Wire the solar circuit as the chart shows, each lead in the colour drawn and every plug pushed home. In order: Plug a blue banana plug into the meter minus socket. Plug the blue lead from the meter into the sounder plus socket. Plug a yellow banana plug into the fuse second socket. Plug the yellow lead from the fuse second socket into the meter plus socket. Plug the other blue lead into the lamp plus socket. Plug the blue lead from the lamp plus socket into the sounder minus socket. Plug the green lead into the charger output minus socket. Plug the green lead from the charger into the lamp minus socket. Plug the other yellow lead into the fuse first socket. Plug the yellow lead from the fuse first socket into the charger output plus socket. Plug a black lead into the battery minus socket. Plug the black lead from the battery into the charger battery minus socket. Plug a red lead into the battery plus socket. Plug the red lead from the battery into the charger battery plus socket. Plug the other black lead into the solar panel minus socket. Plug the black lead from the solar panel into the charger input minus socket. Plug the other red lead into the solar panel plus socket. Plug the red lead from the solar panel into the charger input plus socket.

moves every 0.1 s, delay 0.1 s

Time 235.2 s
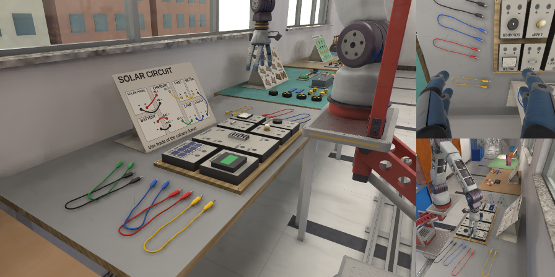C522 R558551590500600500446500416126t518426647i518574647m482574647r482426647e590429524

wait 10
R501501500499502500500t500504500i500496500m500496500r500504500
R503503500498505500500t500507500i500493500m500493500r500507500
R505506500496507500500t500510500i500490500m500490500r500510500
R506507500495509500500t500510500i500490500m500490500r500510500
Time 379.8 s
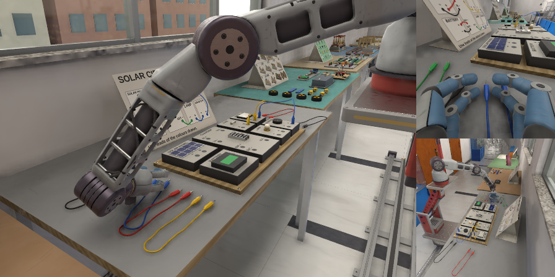C522 R461606440524536590597499475022t518480631i518518628m482519648r482482646e509514394

Rm500497499
Rm500499498
R500501500m500502498
R500501500m500505498
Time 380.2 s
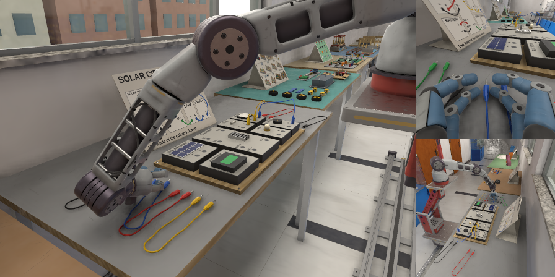C522 R461607440524536590597499475022t518480631i518518628m482515646r482482646e509514394

Rm500506499
Rm500506501
Rm500505502
Rm500500502
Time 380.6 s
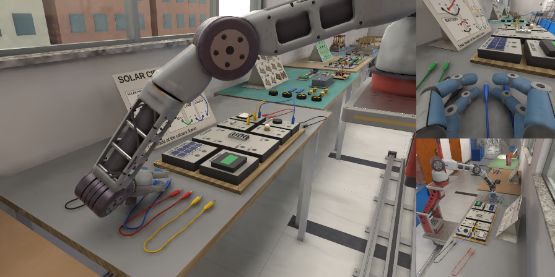C522 R461607440524536590597499475022t518480630i518518628m482521645r482482646e509514394

Rm500495502
Rm500494501
Rm500497500
hold
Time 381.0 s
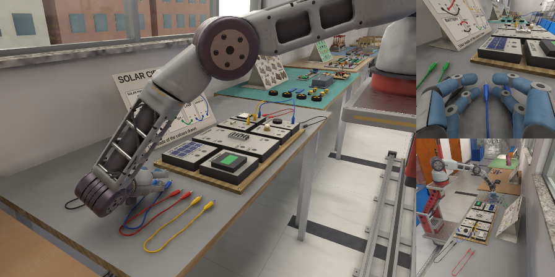C522 R461607440524536590597499475022t518480631i518518628m482518648r482482646e509514394

hold
R498500500m500501499
R497501500
R497502501
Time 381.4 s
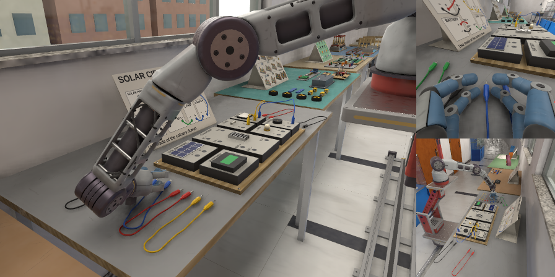C522 R461607440524536590597499475022t518480631i518518628m482518647r482482646e509515394

R498503501
R499503501
R500503500
R500503500r500500501
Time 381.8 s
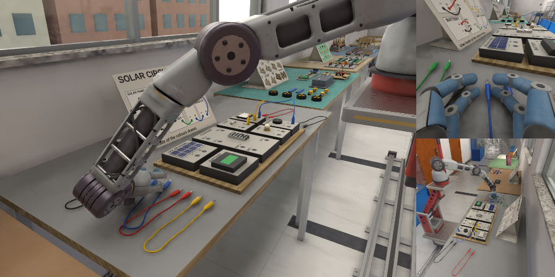C522 R460607441524536590597499475022t518480630i518518628m482518646r482483646e509517394

Rr500499501
Rm500499501
Rr500497502
Rm500498501r500496502
hold
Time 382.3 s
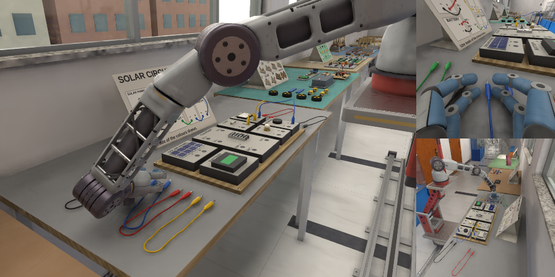C522 R460607441524535591597499475022t518480631i518518628m482518647r482483647e510517394

Rr500495501
hold
hold
Rm500485494r500515494
hold
